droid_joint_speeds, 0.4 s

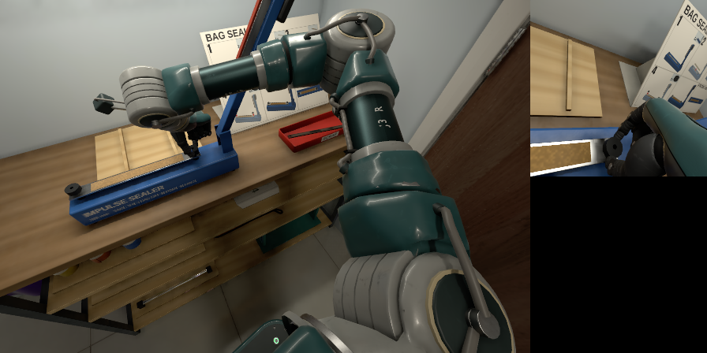R joints 109 42 -107 111 -112 95 -69, 549 -159 99, 0 1 -100, 72 -69 -1, 11, tips 14 28 124, 16 65 125, 7 44 64, -10 41 57, -22 41 52. Torso joints 514. Base. Camera 114 -51 471, 51 -40 -77, -62 -79 0

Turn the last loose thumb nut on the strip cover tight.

[0.02, 0.03, -0.02, 0.03, 0.00, -0.04, -0.01, 0.86, -0.009, -0.037, 0.010, -0.004, 0.036, 0.010, 0.000, -0.002, 0.003, 0.000, 0.000, 0.003, -0.001, 0.000, 0.003, 0.000, 0.000, 0.000, 0.000]
